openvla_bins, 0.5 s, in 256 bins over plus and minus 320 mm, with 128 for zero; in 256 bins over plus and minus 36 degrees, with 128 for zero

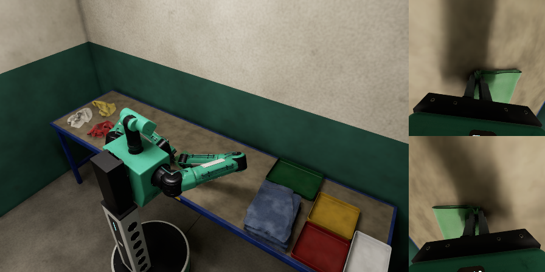R -78 274 1968, 24 57 79, -65 69 -30, 8. L -231 181 2082, 25 57 78, 66 -70 29, 10. Base. Camera 1470, 0 -78 -63

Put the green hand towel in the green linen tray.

132 110 119 127 127 129 12 133 110 120 124 122 129 12 128 128 128
